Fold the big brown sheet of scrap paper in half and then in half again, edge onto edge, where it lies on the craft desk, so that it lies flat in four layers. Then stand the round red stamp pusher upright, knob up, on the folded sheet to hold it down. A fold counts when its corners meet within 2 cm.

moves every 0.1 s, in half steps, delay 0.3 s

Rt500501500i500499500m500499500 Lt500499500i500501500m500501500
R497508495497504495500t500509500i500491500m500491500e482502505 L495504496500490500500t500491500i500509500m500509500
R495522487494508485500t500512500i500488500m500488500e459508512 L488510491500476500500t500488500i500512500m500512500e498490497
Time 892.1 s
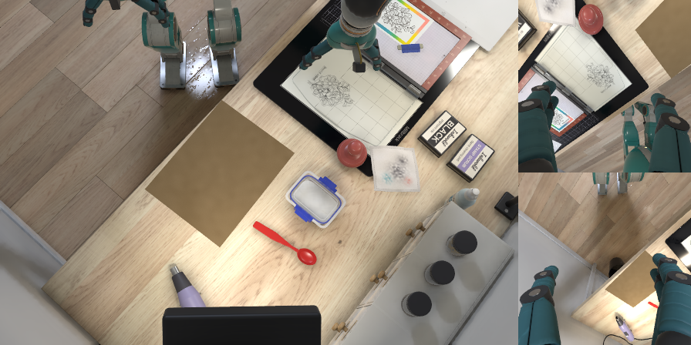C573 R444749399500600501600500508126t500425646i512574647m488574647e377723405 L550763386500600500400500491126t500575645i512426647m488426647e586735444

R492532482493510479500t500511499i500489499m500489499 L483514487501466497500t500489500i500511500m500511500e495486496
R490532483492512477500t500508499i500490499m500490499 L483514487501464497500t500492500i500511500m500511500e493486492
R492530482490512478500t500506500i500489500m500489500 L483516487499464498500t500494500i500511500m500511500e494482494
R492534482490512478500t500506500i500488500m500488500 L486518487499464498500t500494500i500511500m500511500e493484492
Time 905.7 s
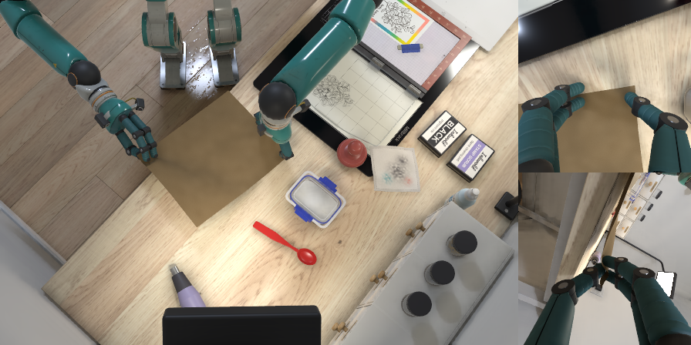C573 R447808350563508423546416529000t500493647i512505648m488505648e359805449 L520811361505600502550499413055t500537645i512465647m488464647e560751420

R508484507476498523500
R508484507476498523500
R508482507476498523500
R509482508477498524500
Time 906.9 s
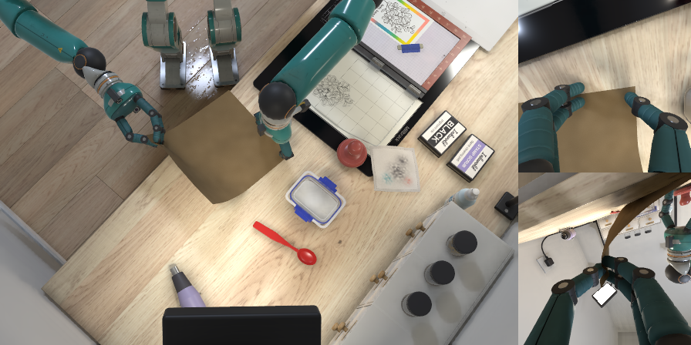C573 R453796355565500424574477564000t500494647i512504648m488505648e356801445 L520811361505600502550499413055t500537645i512465647m488464647e560751420

R513488511477498524500
R514490513478496526500
R514490513480496525500
R514490513480498525500
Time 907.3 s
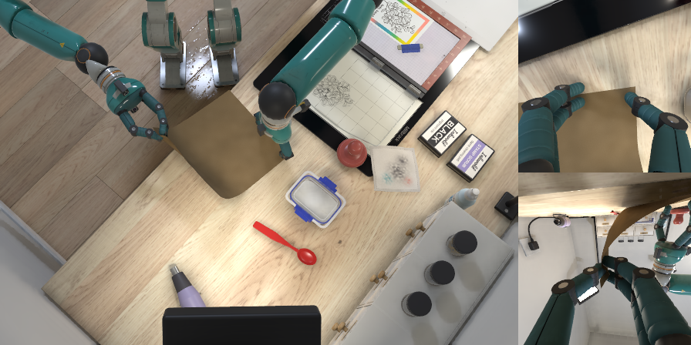C573 R456793358567500426574503567000t500494647i512504648m488505648e354797442 L520811361505600502550499413055t500537645i512465647m488464646e560751420

R514490513478498526500
R517490513480496525500
R517492513480496525500
R518494515480496525500
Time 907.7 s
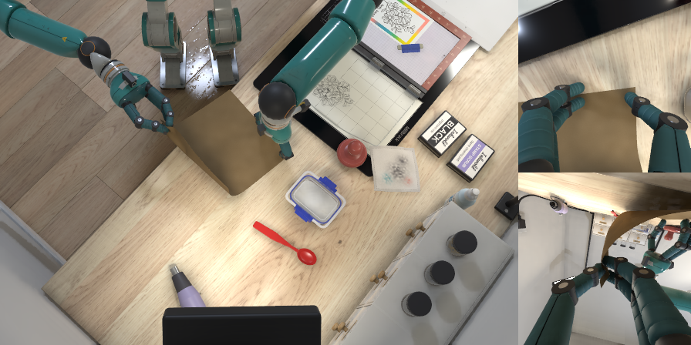C573 R459791361569501428569528566000t500494647i512504648m488505648e352792438 L520811361505600502550499413055t500537645i512465647m488464646e560751420

R516494516478498526500
R518494515478498526500
R518496515480498525500
R518498515480498525500
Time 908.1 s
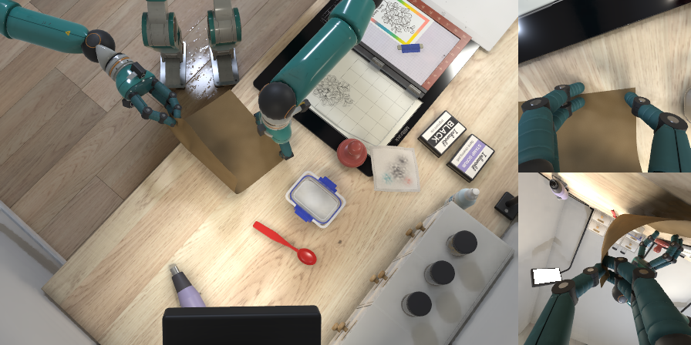C573 R462789364571503429559552562000t500494647i512504648m488505648e352786433 L520811361505600502550499413055t500537645i512465647m488464646e560751420

R519498517481498527500
R522498518481498527500
R522498518481498527500
R526506522480498525500
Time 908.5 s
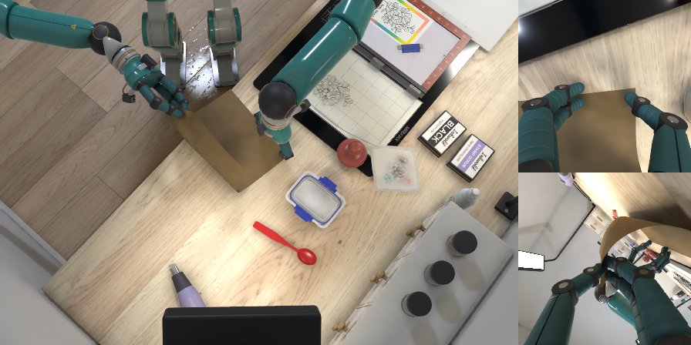C573 R466788368571505430546572552000t500494647i512504648m488505648e353780428 L520811361505600502550499413055t500537645i512465647m488464646e560751420

R532518528480498525500 Lm500494502
R538526534479498528500
R540530535479500528500
R541536536480500525500
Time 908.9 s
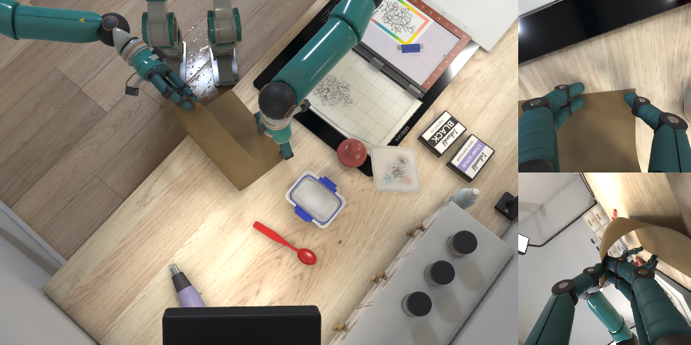C573 R471788372570509430529587540000t500494647i512504648m488505648e356776422 L520811361505600502550499413055t500537645i512465647m488464646e560751420

R540542537480500525500e549524489
R539548540478500526500e551526489 Lm500494501
R539550540479500528500e553530495
R531538531484500521500e541526500
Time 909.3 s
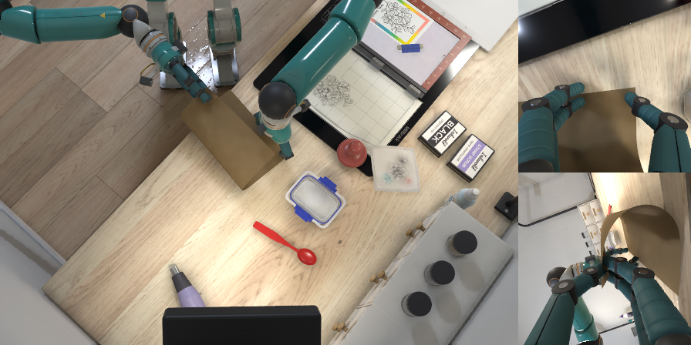C573 R480794380569512428510596526000t500494647i512504648m488505648e365780419 L520811361505600502550500413055t500537645i512465647m488464647e560751420

R515518514493500508500
hold
hold
hold
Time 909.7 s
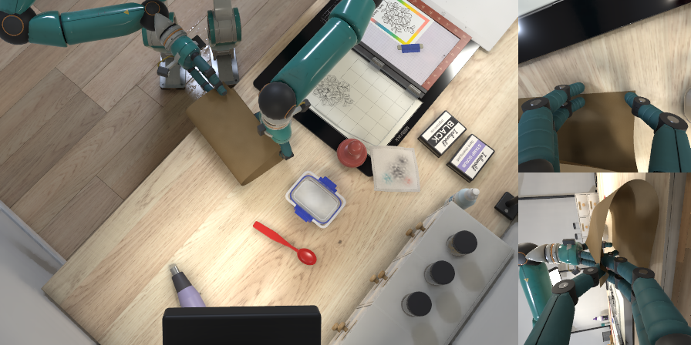C573 R488804388567513427492599510000t500494647i512504648m488505648e376786417 L520811361505600502550500413055t500537645i512465647m488464647e560751420

L501510502502502499500
L501510502503500501500
L502510503502496499500
L503510505501492497500
L503510505501490497500
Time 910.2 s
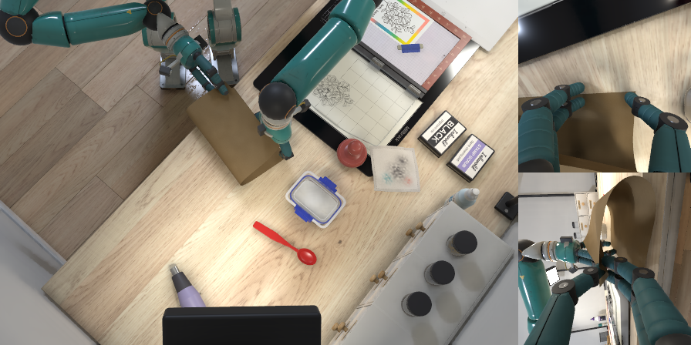C573 R488805389566514426491599510000t500494647i512504648m488505648e376786418 L520811361505600503549500413055t500537645i512465647m488464647e559751420

L503510505502488499500
L503510505502488499500
L503510505499490498500m500495501
hold
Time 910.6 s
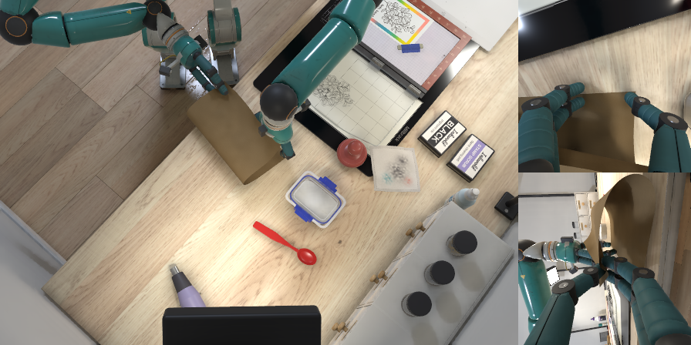C573 R488805389566514427491599510000t500494647i512504648m488505648e376786418 L520811361504600504554501416055t500537645i512465647m488464647e560751420

hold
hold
Lm500496501
R502500499
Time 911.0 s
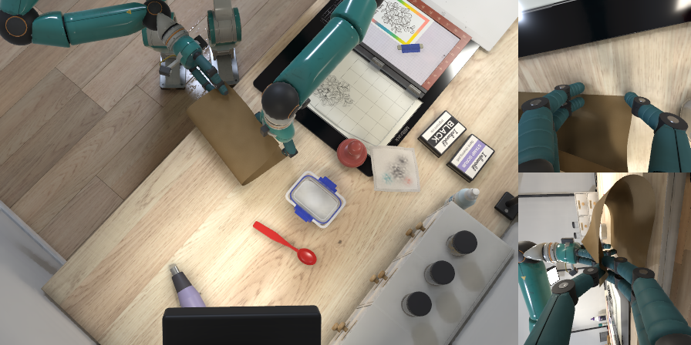C573 R488805389566514427491599510000t500494647i512504648m488505648e376786418 L520811362504600504560501420056t500537645i512465647m488464647e560751421

R506500494 L506510499
R508500491 L511510496498500497500
R511500491 L512510493m500498500
R511502491 L515510494500500496500
R508502493 Lm500504500
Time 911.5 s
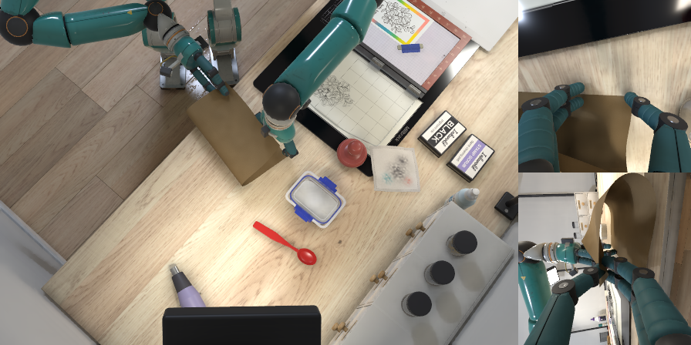C573 R489805388566514426491599510000t500494647i512504648m488505648e377786417 L521811361503600504560501420057t500537645i512465647m488461647e560751421

L508508498m500506501
L504502500t500498500i500502500m500502501
L505494502t500491499i500507499m500507500
L518486511t500484497i500512498m500512499
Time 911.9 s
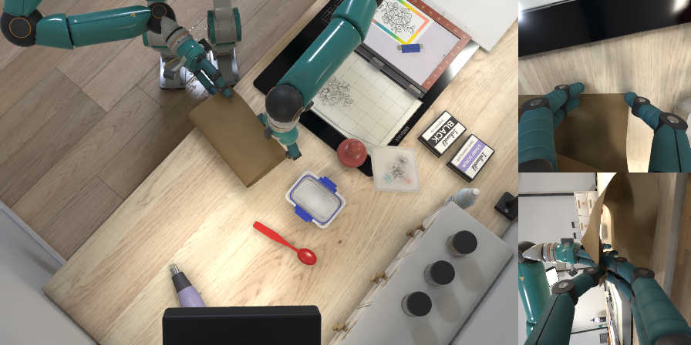C573 R491805387566513426491599510000t500494647i512504648m488505648e378786417 L522811360504600503560500420059t500537645i512465647m488457646e560751421

L528476521t500503500i500498500m500505499
L535470526m500501500
R500500500 L535468526
L523478517
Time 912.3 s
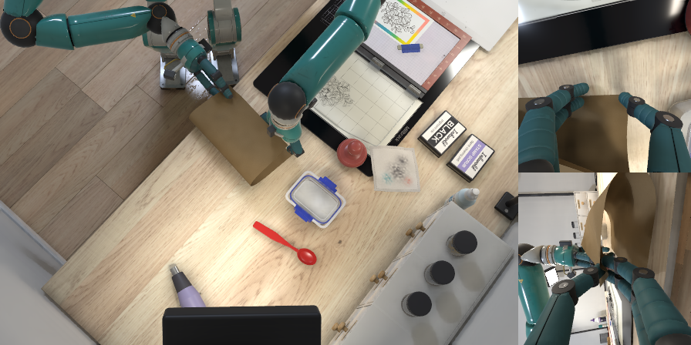C573 R491805386566514427491599510000t500494647i512504648m488505648e379786417 L525809362505600503560499420040t500526644i512472645m488465646e562750422

hold
hold
hold
hold
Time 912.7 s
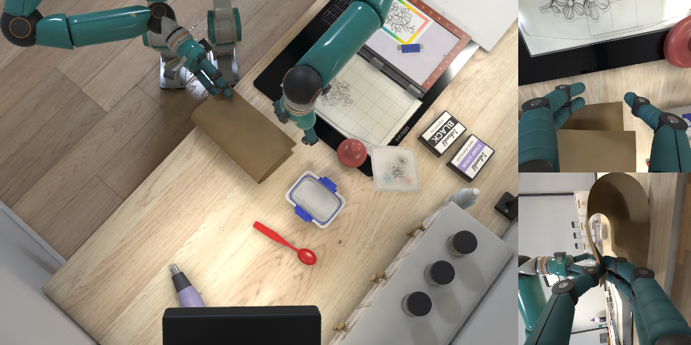C573 R491805386566514427491599510000t500494647i512504648m488505648e378786417 L531803366505600503560499420055t500536645i512465646m488464647e569747426

R498512501507500508500
R498522504515500514500
R498526504518500515500
R497524502515500514500
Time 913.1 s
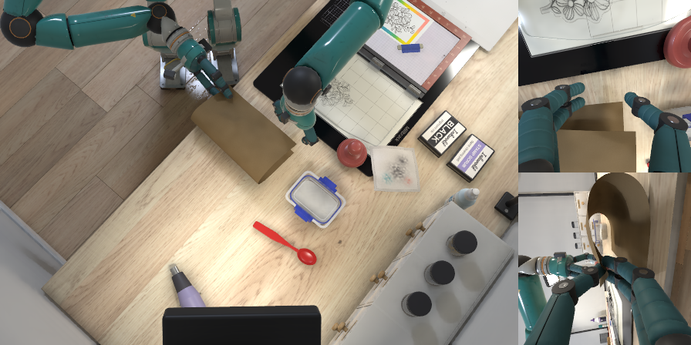C573 R491805386566515427490599511000t500494647i512504648m488505648e378786417 L531804366505600503560499420055t500537645i512465646m488464647e569747426

R498516501509500508500
hold
hold
hold
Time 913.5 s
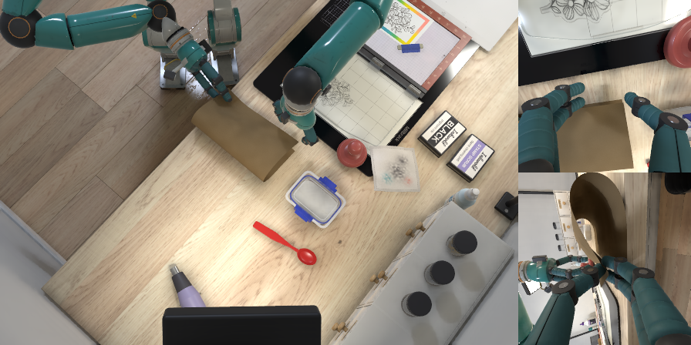C573 R490810387564530429480595522000t500494647i512504648m488505648e379783414 L531804366505600503560499420055t500537645i512465646m488464647e569747426

hold
R501500493
R500500488
R500504491
R498508497
R499512498
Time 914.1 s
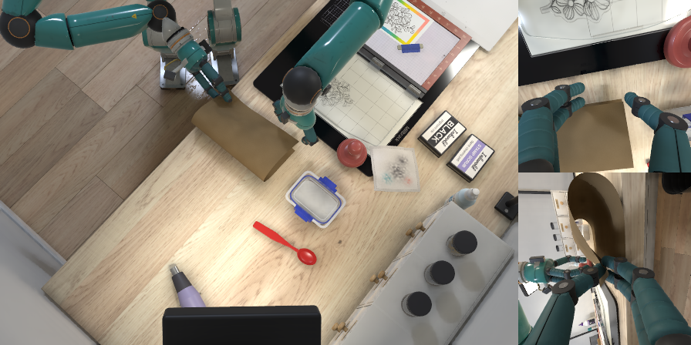C573 R490811387564531430480595523000t500494647i512504648m488504648e379782414 L531804366505600503560499420055t500537645i512465646m488464647e569747426

R499516498
hold
hold
hold
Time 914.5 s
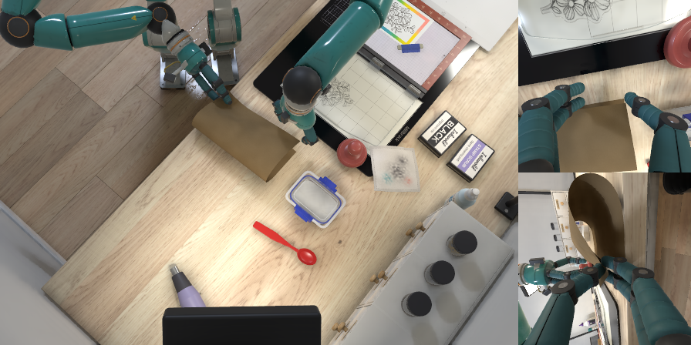C573 R490811386564530430480595523000t500493647i512503648m488503648e379782414 L531803366505600503560499420055t500537645i512465646m488464647e569747426

R499502498
R499490498
R499488494
R498488492
R498496492
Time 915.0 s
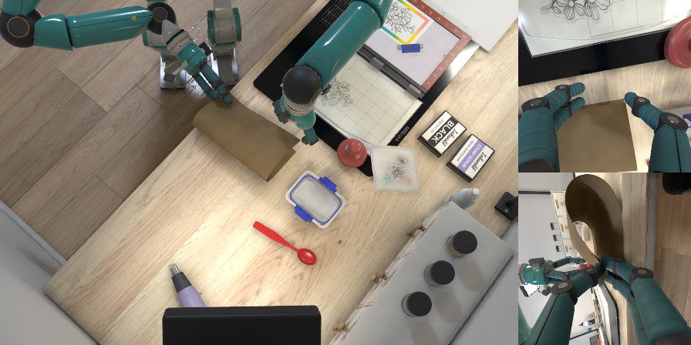C573 R490811386564531430480595523000t500493647i512503648m488503648e379782414 L531804366505600503560499420055t500537645i512465646m488464647e569747426

R499500494
hold
R499500498
hold
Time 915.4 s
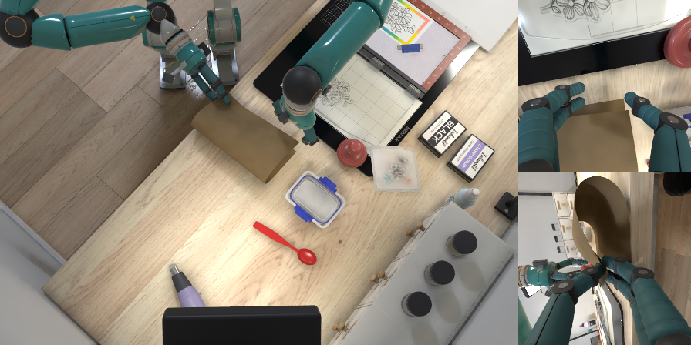C573 R490809384564531430480595523000t500494647i512503648m488504648e379781413 L531804366505600503560499420055t500537645i512465646m488464647e569747426

hold
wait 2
R501506502 L489470501t500505500i500494500m500495500e499478498
R501514502 L475442505t500514500i500486500m500487500
R500514500 L452436509498496501500t500514500i500486500m500486500
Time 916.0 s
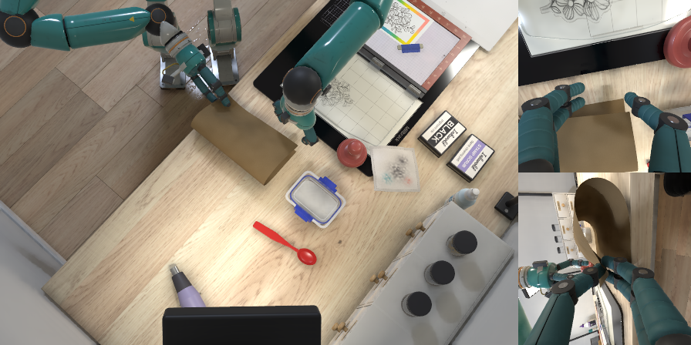C573 R489809384564531429480595523000t500494647i512503648m488504648e378781413 L531804366505600503560499420055t500537645i512465646m488464647e569747426

R500512500 L432446513498494501500i500490500
L421456506500494500500
L416470497501494502500
L410488487501492502500
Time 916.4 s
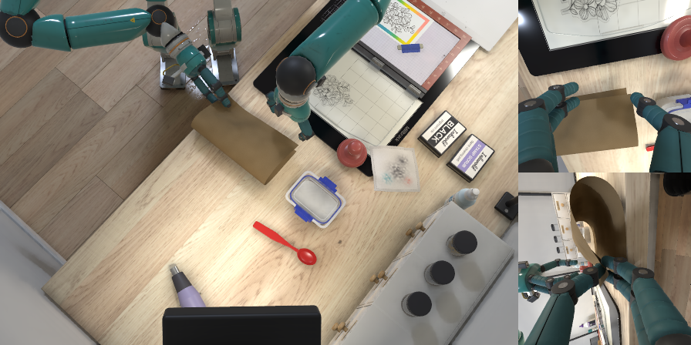C573 R490811384564530429480595522000t500494647i512503648m488503648e379782414 L525794367505600502561499421077t500548645i512454647m488454647e567741425

L410504475499492503500
L419518470499494503500
L430526473499496503500
L453542478498496501500
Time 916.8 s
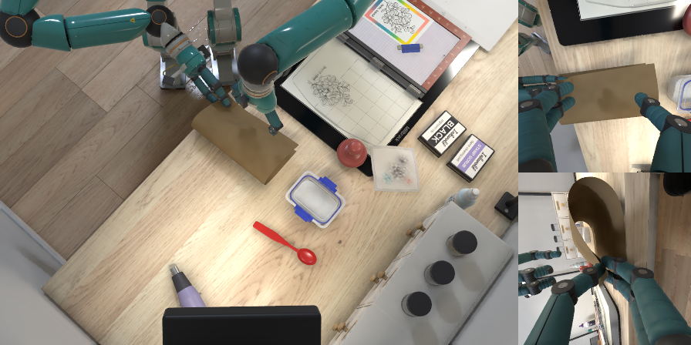C573 R490811384564530429480595523000t500493647i512503648m488503648e379782414 L506787367504600502565499424085t500551645i512450647m488450647e556739417

L475554480
L486556483
L487552485
L487544485
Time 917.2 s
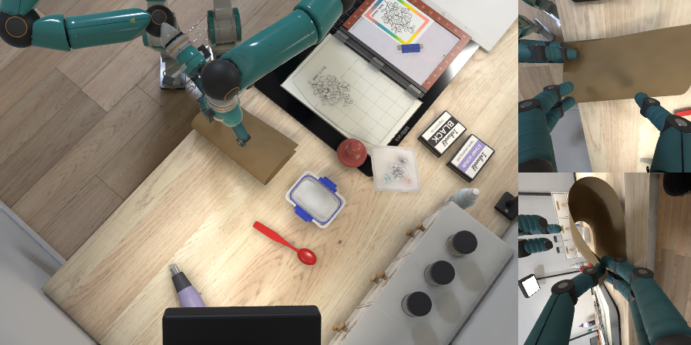C573 R490811384564530430480595523000t500493647i512503648m488503648e379782414 L491793361503600502568500427085t500551645i512450647m488450647e542742412

L487536485
L489532485
L491528489
L495526491
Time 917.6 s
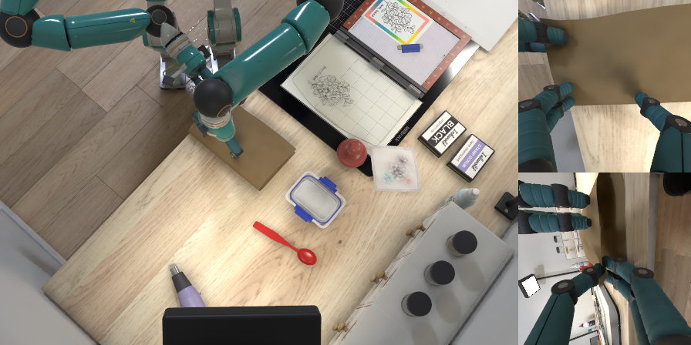C573 R490811384564530430480595523000t500493647i512503648m488503648e379782414 L488804358503600502568500427085t500552645i512450647m488450647e537748411

L497524495
L498514497
L498506497
L502490495
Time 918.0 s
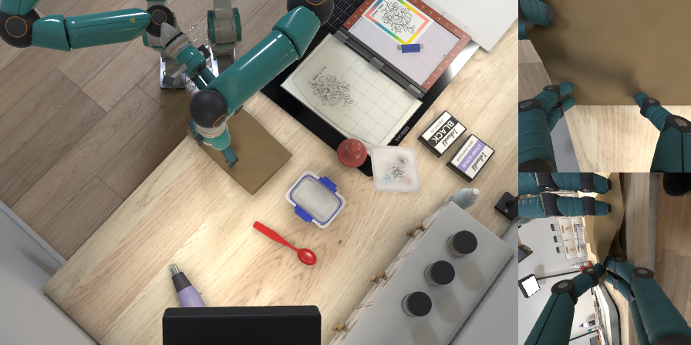C573 R490811384564530430480595523000t500493647i512503648m488503648e379782414 L486810355503600502568500427085t500551645i512450647m488450647e533751410

L507472489
L526464476
L543472462
L551490453
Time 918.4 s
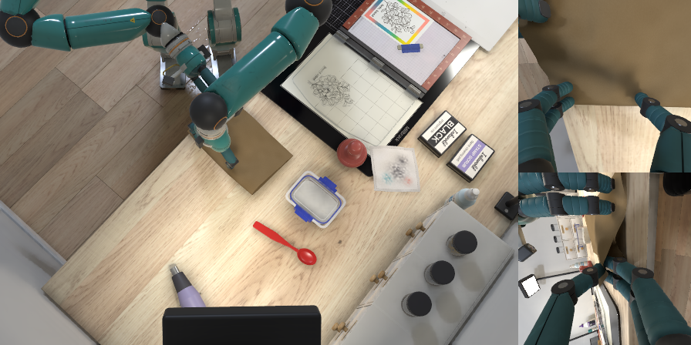C573 R490811384564530430480595523000t500493647i512503648m488503648e379782414 L486810355502600502568500427086t500551645i512449646m488449646e532751410

L550508454
L536520466
L521526481
L510530490
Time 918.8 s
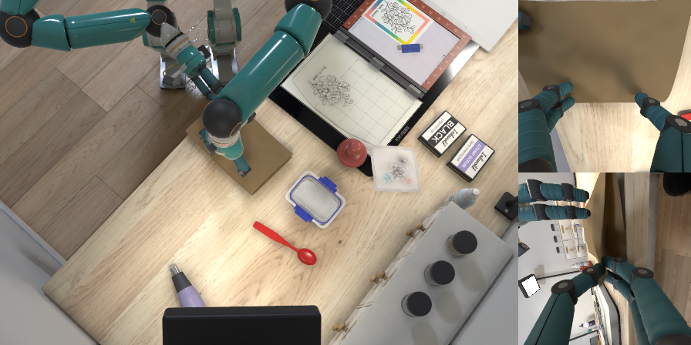C573 R490811384564530430480595523000t500493647i512503648m488503648e379782414 L494805347502600502568500427085t500551645i512449646m488449647e531747410

L502528496
L502518499
hold
hold
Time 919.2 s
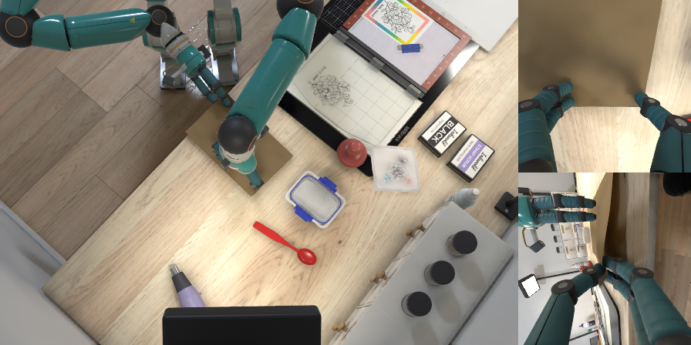C573 R490811384564530430480595523000t500493647i512503648m488503648e379782414 L499810342502600502568500427085t500551645i512449646m488449647e527749409

R500502500m500497498
R500494500t500503498i500501499m500501499 Lm500501501
R500492500t500496499i500507499m500507499
R498492501t500490499i500511499m500511499 L500508500i500501500
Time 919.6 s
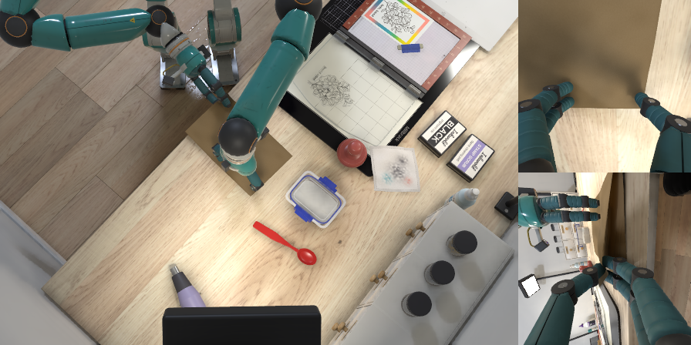C573 R490811384564530430480595523000t500493647i512503648m488503648e379782414 L499811342502600502568500427085t500551645i512449646m488449646e527749409

R492494507t500489499i500511499m500512499 Lm500502501
R486496512t500493500
R478500522t500498500i500504500m500507500
R473498529i500501500m500502501 L500506500
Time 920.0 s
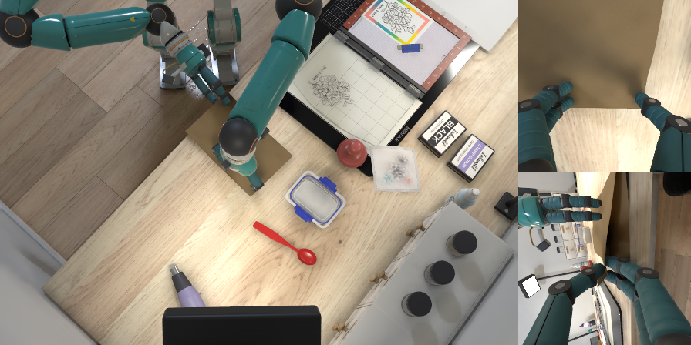C573 R489809384564531430480595523002t500490646i512508647m488508647e378781413 L499811342502600502568500427086t500552645i512449646m488449646e527749409

R470496533 L497492499499502498500m500502501
R470496528502500499500m500499500 L492478498499504498500t500500501
R474500515506504487500e470504517 L487482498499510498500
R475502500513508474500 L486500499500514500500m500499499
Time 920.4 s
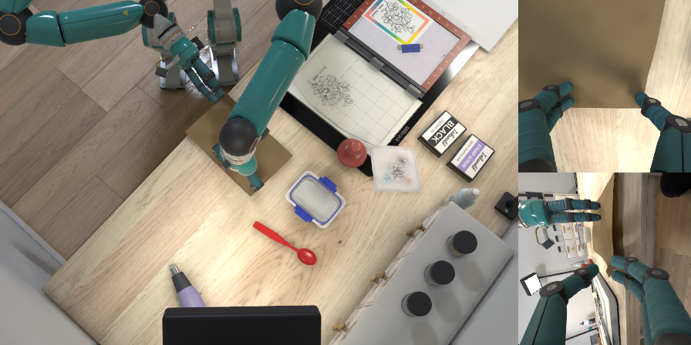C573 R485809389564531430480595523016t500483646i512516647m488517646e374781415 L499811342502600502568500427085t500552645i512449646m488449646e527749409

R476504495515510469500 L490518499500510500500t500500499
R475504493515510469500 L496526500t500500499
R474504491516510468500 L500518500
R474502491516508468500 L500506500
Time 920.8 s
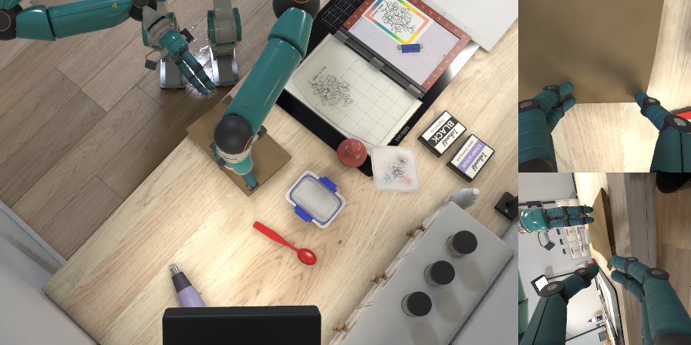C573 R479808393565528429490595528015t500484646i512516647m488516646e368783419 L497809342502600502563500422085t500552646i512450646m488450647e525748409

R475502493515508471500 L500496500m500500501
R477504492515510471500 L500482500499502498500
R477504492516510468500 L501458506500514500500
R475502493516510468500 L501440513500528500500
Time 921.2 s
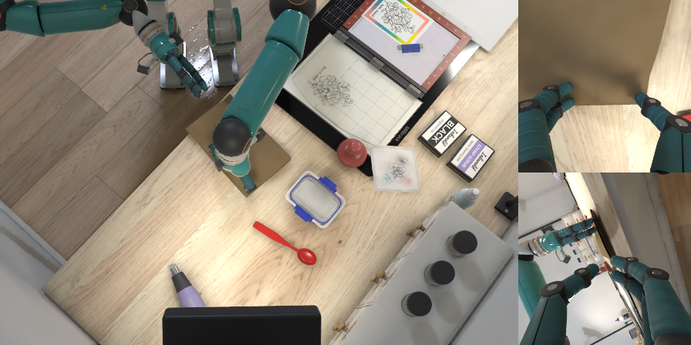C573 R473809391565521427515590540015t500484646i512516647m488516646e361788427 L497811342502600502561500421085t500552645i512450646m488450646e524749409

R475502493515510469500 L500448516500534500500
R476504495515510469500e486518536 L500468516501536502500
R476504495515510469500 L500482516501536502500
R475502493515510469500 L500488516500534500500
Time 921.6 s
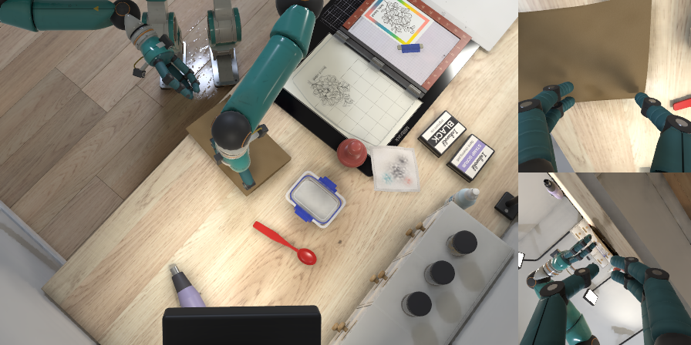C573 R468809389564515425539578548015t500484646i512516647m488516646e356793436 L497803343503600501552500415085t500552645i512450646m488450647e528745409

R478502494516508468500 L500492516501534502500
R477504492516508468500 L502492515501536502500
R477504492515510471500 L502492515501536502500
R476502495515510471500 L500492516501534502500
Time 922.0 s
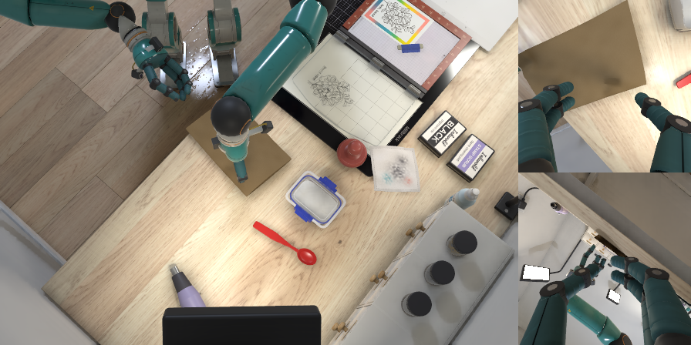C573 R462810388561509421560561553015t500484646i512516647m488516646e353797444 L496798347503600500527500404085t500552645i512450646m488450647e534743410

R476502495516510468500 L500492516499534503500
R475504493516510468500e497514531 L500492516498534501500
R477502492515510469500 L502490515500534500500
R477502492515510469500 L499490514501536502500
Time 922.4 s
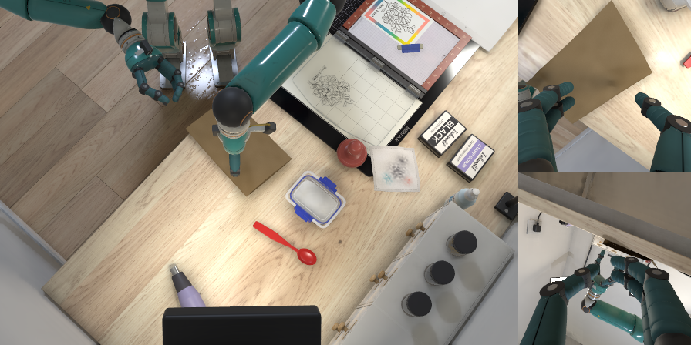C573 R457810386557505418575538554015t500484646i512516647m488516646e351801452 L497796350502600500500500400085t500552645i512450646m488450647e538742411

R478502494515508469500 L499490514501536502500
R476502495515508471500 L500492516500534500500
R475502493517510470500 L500492516500534500500
R478502494515510471500 L502492515501534502500
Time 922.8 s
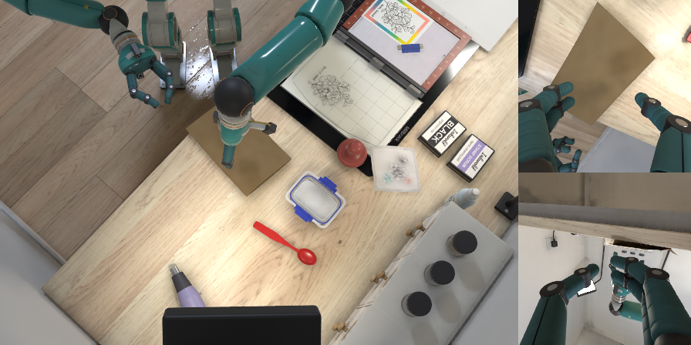C573 R452811384551502414585511551015t500484646i512516647m488516646e351804459 L497794354501600499473500404085t500552645i512450646m488450647e543741412

R488502495508506482500 L500492516501534502500
R496500498 L502492515501532502500
L500494509500520500500
hold
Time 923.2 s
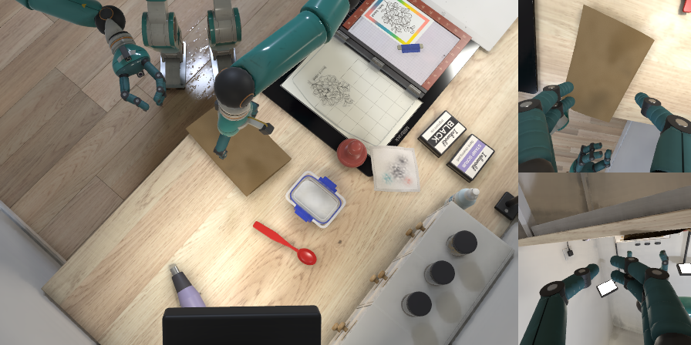C573 R446811383545501410588483544015t500484646i512516647m488516646e352807467 L497792357500600499446499416085t500552645i512450646m488450647e546740413

L500500500
hold
R500500500502500499500t500496500i500504500m500504500 L500506500
R499500498505500493500t500487500i500512500m500512500 L499530498500502500500
